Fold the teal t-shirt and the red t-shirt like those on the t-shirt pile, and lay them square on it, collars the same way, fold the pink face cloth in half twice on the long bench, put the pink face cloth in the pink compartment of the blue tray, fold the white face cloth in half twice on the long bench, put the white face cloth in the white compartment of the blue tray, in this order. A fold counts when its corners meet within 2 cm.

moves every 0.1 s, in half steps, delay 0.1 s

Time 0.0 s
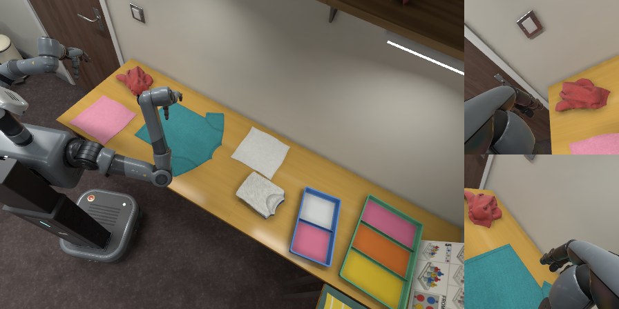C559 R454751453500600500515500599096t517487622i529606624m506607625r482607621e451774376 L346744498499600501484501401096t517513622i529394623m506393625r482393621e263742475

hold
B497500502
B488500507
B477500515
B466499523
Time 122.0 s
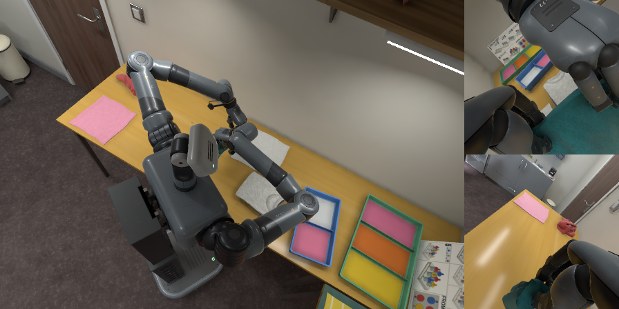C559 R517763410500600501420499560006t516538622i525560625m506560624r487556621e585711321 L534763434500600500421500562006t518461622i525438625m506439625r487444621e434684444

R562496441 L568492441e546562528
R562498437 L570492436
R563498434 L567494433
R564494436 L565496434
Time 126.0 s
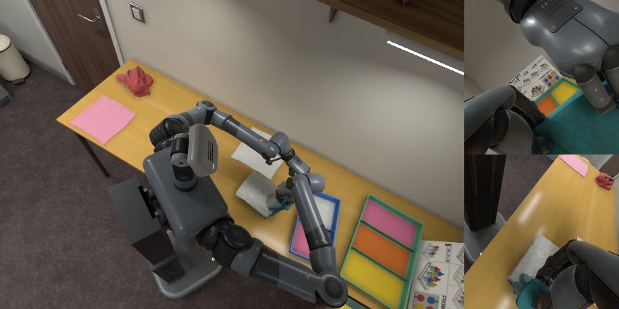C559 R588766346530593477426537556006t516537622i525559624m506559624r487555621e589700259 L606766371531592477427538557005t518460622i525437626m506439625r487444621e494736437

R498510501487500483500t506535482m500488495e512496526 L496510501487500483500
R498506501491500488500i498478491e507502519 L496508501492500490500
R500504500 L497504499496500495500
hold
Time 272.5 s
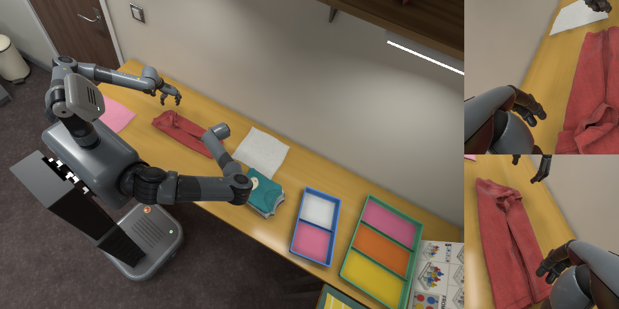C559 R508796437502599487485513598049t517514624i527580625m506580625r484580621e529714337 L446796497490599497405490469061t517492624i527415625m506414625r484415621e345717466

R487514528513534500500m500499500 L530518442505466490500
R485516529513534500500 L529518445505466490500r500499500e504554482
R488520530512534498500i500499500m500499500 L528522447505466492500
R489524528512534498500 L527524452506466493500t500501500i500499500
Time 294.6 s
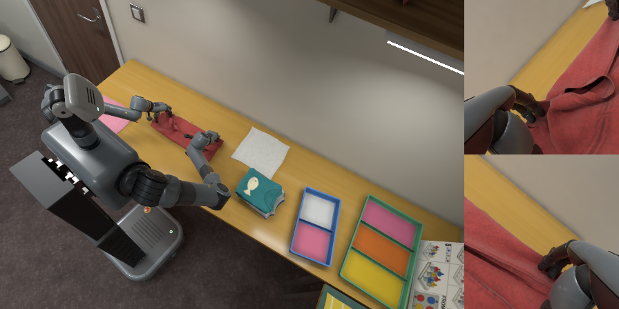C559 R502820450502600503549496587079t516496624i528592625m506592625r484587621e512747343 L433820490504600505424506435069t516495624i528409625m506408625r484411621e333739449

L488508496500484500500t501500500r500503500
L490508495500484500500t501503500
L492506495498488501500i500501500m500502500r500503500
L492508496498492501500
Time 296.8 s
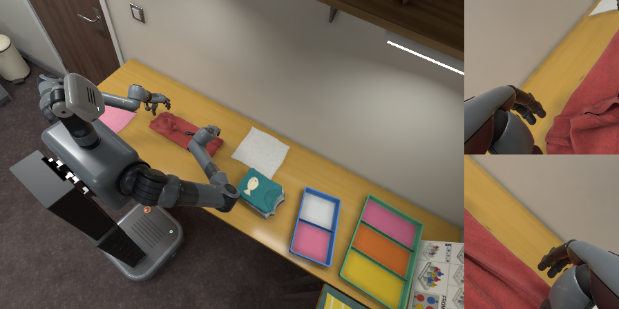C559 R503804446502600503534496594075t517500624i528591625m506591625r483592621e520738338 L433804492500600501423500437067t517495624i527412625m506411624r484411621e329730453

R507480474496466501500t500509500i499494500m500494500r501489500e527446480 L515470524493536511500t500495500i500504500m500502500r501507500
R508480476498466501500t500509500i499493500m500492500r501489500 L514472527493536511500t501482499i499511500m500505500
R509482478498468501500t500509500i499493500m500493500r501494500 L514476527495534510500t500498500i500504500m500504500r500503500
R508484480496470501500t500509500i499489500m500489500r500495500 L515480522496530508500t500499500i500502500m500505500r500503500
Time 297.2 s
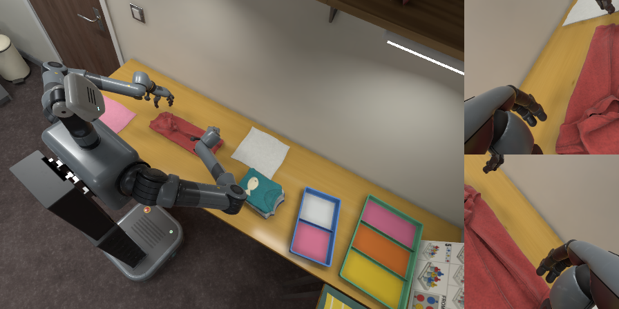C559 R505800441501600502509498600052t517512624i527580625m506581625r485578621e525727333 L436798497492600497409491459050t517484624i527420625m506415624r484417621e336720461

R505488483496476501500t500509500i500495500m500495500r500495500 L513484517496524508500t500501500i500501500m500501500e528480519
R503494490498486501500t500503500i500495500m500495500 L505490509498514505500t500493499i500504500
Rt500504500r500497500 Lt500499500i500501500m500501500
Rt500506498i500495499m500497499 L498500501t500502500i500498500m500503500
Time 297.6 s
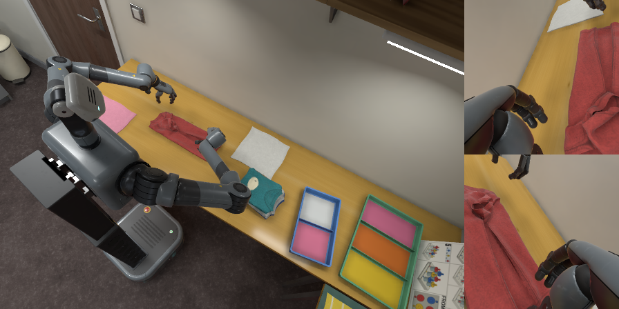C559 R506798438500600500494500600036t517520624i526572625m506573625r485572621e528720332 L438795500487599497405486474047t517483623i526422625m506417624r484420621e341715465

R500498500t500502500i500499500m500499500
L502500499i500499500r500501500
R499500498500496500500 L511500494500502500500
R499502496500490500500 L521502488499506498500t500499500i500502500m500502500r500502500
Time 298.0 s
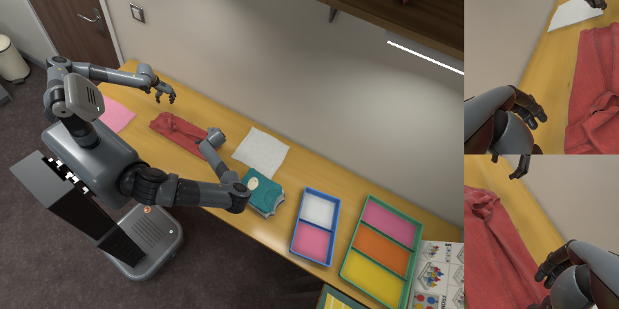C559 R505798438500600500494500600032t517522624i526570625m506571625r485571621e528719332 L438795500487599497405487473049t517486624i527420625m506420624r484420621e341716465

R497504492500484500500 L538504482501512496500t500495500m500501500
R497504491500478500500 L553504476502518495500t500498500i500502500m500502500r500502500
R494506489500470500500 L564504466502522495500t500495500i500503500m500502500r500502500
R493508488500466500500t500501500 L572504459501524496500t501487498i499508499m500505499r500503500
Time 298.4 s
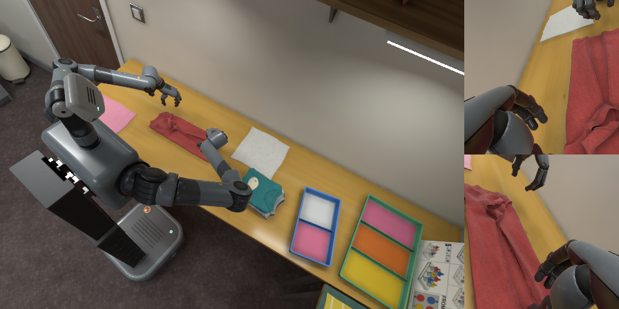C559 R505798437501600500480500598032t517522624i526571625m506571625r485571621e529717332 L447796496489599499402489483045t517483624i526422625m506422624r485422621e346719466

R491508488498466501500 L577504455500524494500t499500500i500501500m500501500
R492506490498466501500 L579504454500526494500t500493499i500505500m500503500r500503500
R490506491500464500500 L580504456502526493500t499504501i500500501m500501501
R490508491500464500500e501476525 L582504455499526492500t500497500i500502500m500501500r500503500
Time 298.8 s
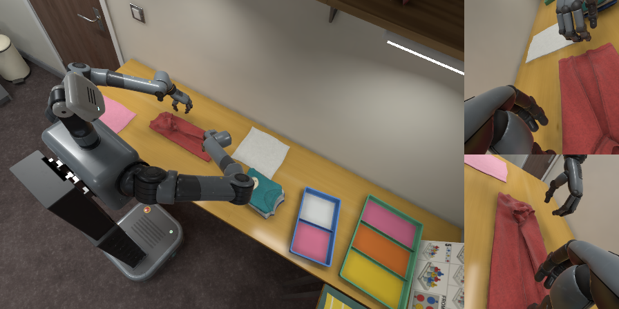C559 R503800434501600500456500590032t517523624i526571625m506571625r485571621e530709336 L464797486493600501400493502034t517477623i526427625m506425624r485425621e357724468

R492508490500466500500e499488522 L581508453499524492500t501489498i500506499m500504499
R490508491500466500500r500499500e498502518 L581510453500524494500t500500501i500502500m500503500r500502500
R490510491498466501500e497512516 L579510454501524496500t500501500i500501500m500501500r500502500
R491510493498468501500 L578508457501522496500t500506501i500498500m500501500
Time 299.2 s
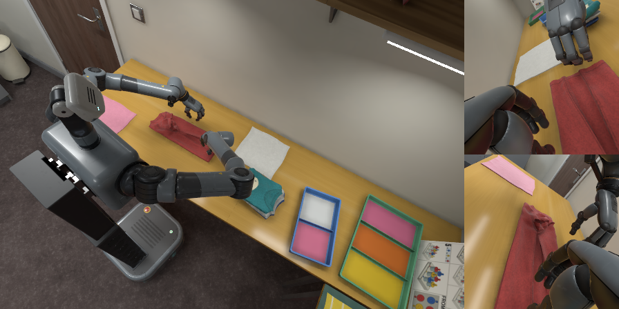C559 R501802433501600501434500576032t517523624i526571625m506571625r485571621e530707340 L482799476498600501402498521027t517473623i526431624m506428624r485428621e372729467

R496510495500474500500 L570512459499520496500t500503500i500499500m500501500e570508487
R499510496500478500500 L561514463499516496500e565504485
R499510496500482500500 L553514470499512498500
R497514497500486500500 L548518474500510500500
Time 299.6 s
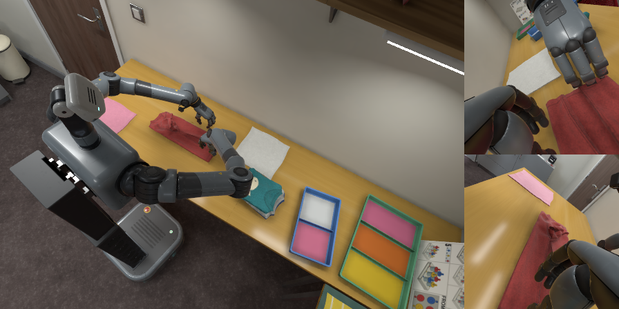C559 R500804432500600500421500562032t517523624i526571625m506571625r485571621e529710342 L496801468500600500406500534031t517477623i526429625m506429624r485429621e387731465

R498514501500488500500 L546520475502510499500
R498516501498488501500 L545524473502510499500
R500516500498490501500 L545526473500508500500
R502516499500490500500 L541524472500508500500
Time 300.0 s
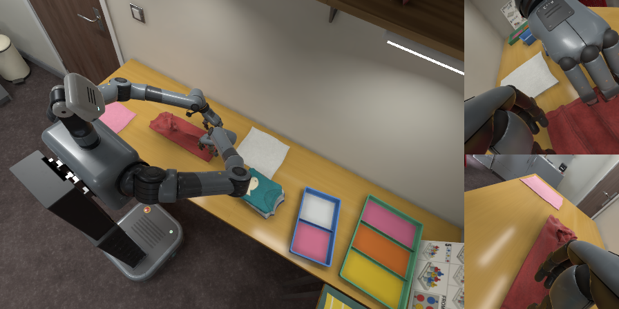C559 R500808432500600500416500554032t517523624i526571625m506571625r485571621e528714345 L506806462500600501409500541031t517477623i526429625m506429624r485429621e400733459

R499514498502492499500 L533522475499506498500
R499512498500494500500 L527518480501506497500
R499510498500494500500 L519514487
R499508498 L512508491
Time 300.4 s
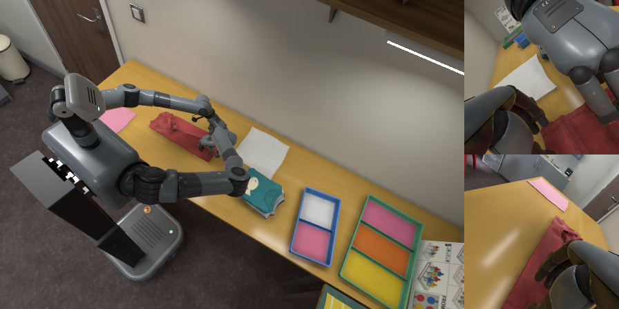C559 R500810431500600500413500549032t517523624i526571625m506571625r485571621e527716346 L513811457501600500411501546031t517477623i526429625m506429624r485429621e409735453

L505504496500500500500
hold
hold
R500508500 L501508497
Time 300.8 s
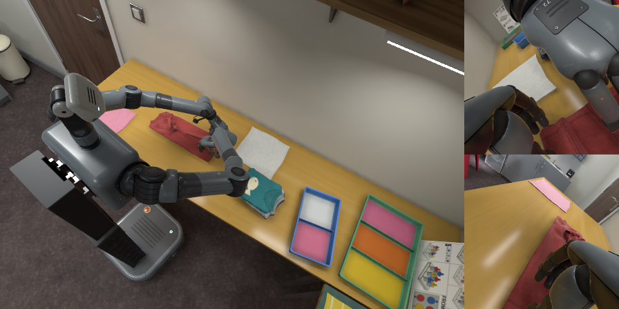C559 R500811431500600500413500549032t517523624i526571625m506571625r485571621e527717346 L514812457501600500411501546031t517477623i526429625m506429624r485429621e412735451

R500518500 L502520495
R498526501 L504528492
R498528501 L504528492
R497526499 L502524495
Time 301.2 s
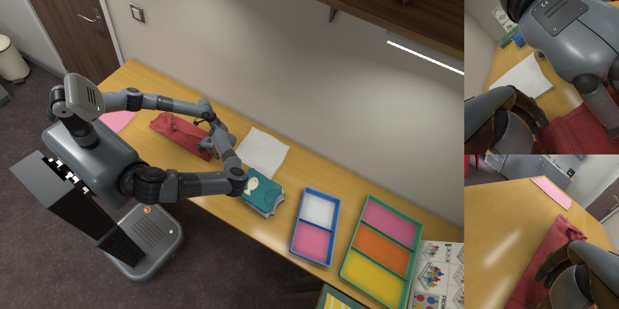C559 R500815431500600500413500549032t517523624i526571625m506571625r485571621e526719347 L515816456501600500411501546031t517477623i526429625m506429624r485429621e413736449

R499520498 L499518498
R502516499 L498516501
R500514500 L498514501
R500510500 L500512500
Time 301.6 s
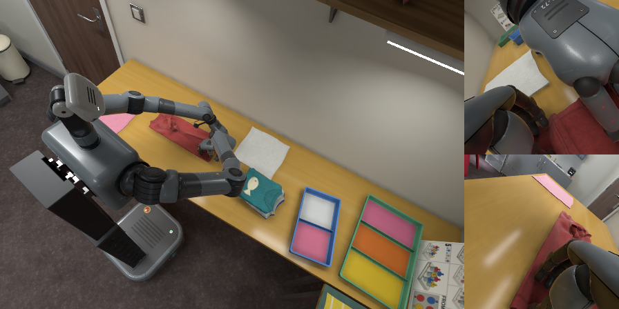C559 R500820431500600500413500549031t517523624i526571625m506571625r485571621e525723348 L515820455501600500411501546031t517477623i526429625m506429624r485429621e416737446

R502508499t500503499i500498500m500497500r500498500 L502510499t500498500i500502500m500502500r500502500
R500510500t500508498i500496499m500498499r501494500 L500510500t500494499i500503499m500501500r500505500
R499510503t501516496i499492498m500496499e499498509 L497510503t502482496i499509498m500504499r500505500
R497508503t502526492i499486496m500494498e499498509 L493508505t503470490i499515496m500507498r500504500
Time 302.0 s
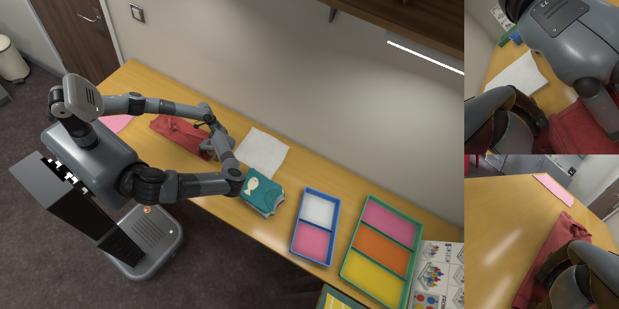C559 R499820431500600501413500549026t517526623i525568624m506569624r486567621e524723348 L515821455501600500411501546026t517475623i525432624m506431624r486432621e417738444

R496506501t504533486i499482494m500491497 L491506505t504467486i499518494m500510497r500503500
R496506501t503525488i499485495m500491497r500498500 L491504505t503476489i499515495m500509498r500503500
R496504499t503519491i499486495m500492498r500497500 L491504503i499514495m500508498r500504500
R494502500i499485495r500497500 L491504505t503481491i499516495r500504500
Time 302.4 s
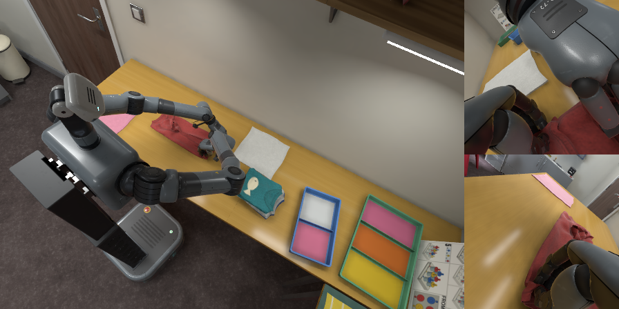C559 R499821432500600501413500549000t518546618i525560622m506562622r486563621e524723349 L514821456501600500411501546000t518455618i525439623m506438622r486436621e415738446

R494502502t503519490i499484494m500493498r500497500 L492506507t503480490i499517494m500508498r500504500
R492504503t503520490i499482494m500492498r500496500 L491506505t503479489i498518493m500509497r500504500
R492504503 L489506506i498519493m500509497
R492504503t504521489i498482493m500492497r500497500 L489506506t503478489m500509497r500502500
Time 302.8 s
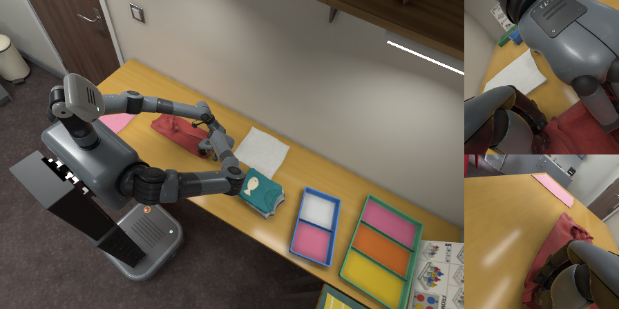C559 R498820432500600501413500549000t518546618i525560624m506560623r486559621e524723350 L513821456502600500411501546000t518455619i525439623m506439623r486441621e414738447

R492506503t504522488i498481492m500491497r500497500 L489506506t503478488m500509497r500502500
R492506503t504523488 L489506506t503477488i498520492m500510497r500502500
R492506503 L491506505i498521492
Ri498480492 Lt503476487
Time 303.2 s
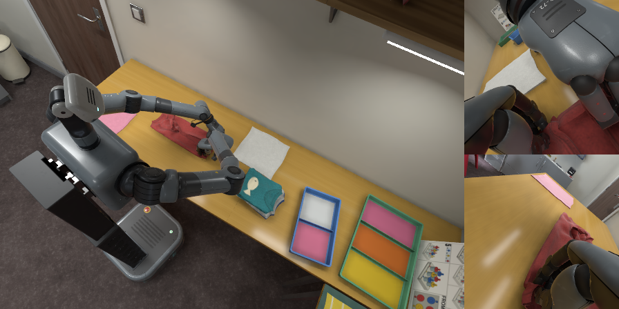C559 R497820433500600501413500549000t517546619i525559624m506559623r487556621e524723350 L511821457502600500411501546000t518455619i525440624m506440624r487444621e412739448

Rm500491496r500499500 Li498521491m500510496r500502500
R497506499t504524487 Lt503475487i498522491
Ri498480491m500490496r500499500 Lm500510496
Rr500499500 Lt503474486
Ri498479491 Lm500511495r500501500
Rr500499500 Li498523490
Rt505525487r500499500 Lr500501500
R499506498m500490496
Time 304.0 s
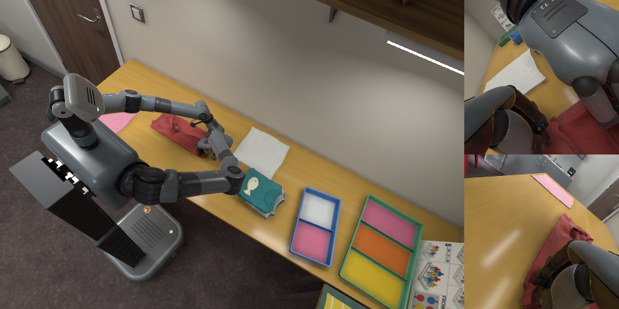C559 R496820433500600501413500549000t516546620i525559624m506558624r487554621e524723350 L511821457502600500411501546000t518456620i525440625m506441624r487446621e411739448

R499500498t505525486r500499500 L495502504t504473485
R497492499t505525486i498478490m500489495r500499500 L493494505
R497480503497500499500 L494482507e486488520
R496470506r500499500 L495470504m500511495
R495464504 L492462503499502498500
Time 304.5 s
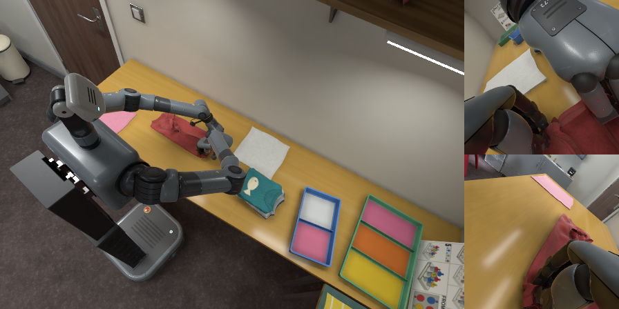C559 R496818433500600500413500549000t516546620i525559625m506559624r487554621e525721350 L510819458501600500411501546000t518455620i525440625m506441624r487447621e409738451

R492464503 L490464502
R489468506499500498500 L489466506499500496500r500501500
R486470509 L488466509
R481468511499502498500e503474509 L483468511497500497500
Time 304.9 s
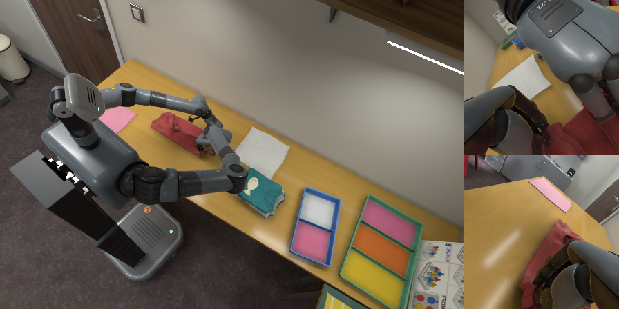C559 R494811434501600500413501549000t516546620i525559625m506559624r487553621e526717350 L509811458503600500411502546000t518455620i525440625m506442624r487447621e404736455

R475466513499502496500 L477468513496500495500
R471466515 L471468515496500495500
R468468516497500497500 L468470516496500495500
R466470517497500497500 L466472517495500493500
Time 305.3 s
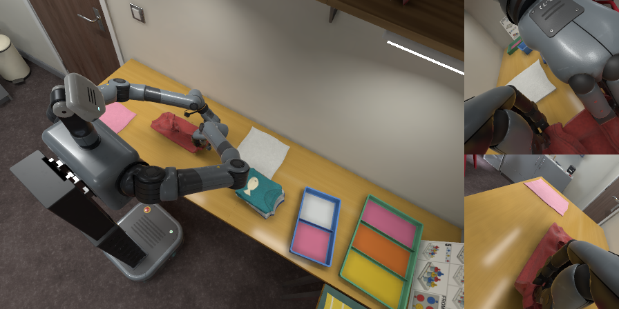C559 R489804437503600499413503549000t516546620i525559625m506559624r487553621e527712352 L504804461506600498411506546000t518455620i525440625m506442624r487447621e397734460

R463470520499502496500 L466474519495500493500
R461474521499502496500 L463476520495500493500
R458476520496502495500e490480536 L460474523497500492500
R457476522496502495500e489478534 L452476526495500491500
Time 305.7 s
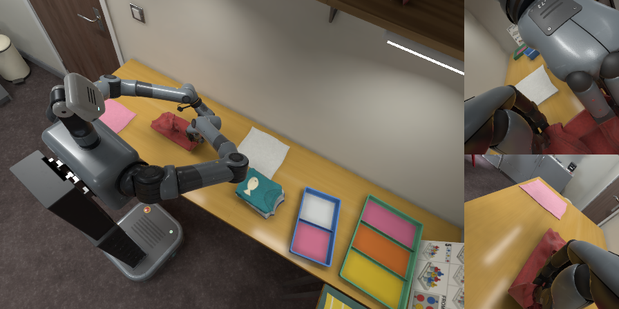C559 R482798441506600497414507550000t516546620i525559625m506559624r487553621e526709357 L497798465511599495412512545000t518455620i525440625m506442624r487447621e386734464

R451476524498502494500e486482537 L449478529495500491500
R448480527498500494500e482484543 L447484530495500491500
R449484529498500494500e477492547 L447488530495500491500
R450486531498502494500e476492545 L449490529494500489500
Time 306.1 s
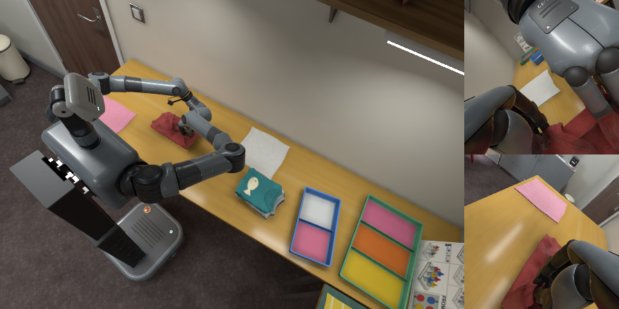C559 R472793446510599494415512551000t516546620i525559625m506559624r487553621e522704365 L487794471518598492413519545000t518455620i525440625m506442624r487447621e374733466

R449492529496502495500 L450494527494502489500e453498500
R449500529496502495500 L448498526495502491500
R448504532498502494500 L448500527495500491500
R445510531498502494500 L446508526493500492500
